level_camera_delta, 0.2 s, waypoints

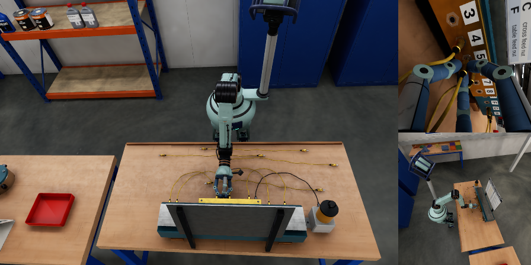R -1 1250 590, -11 23 -97, -76 -65 -7, 9, tips 0 -13 146, 10 7 146, -12 3 146. Base. Camera 1310, -8 78 62, 100 10 0

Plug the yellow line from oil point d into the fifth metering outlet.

R500500499500499501491t500504498i496496497m506500497 B500500500
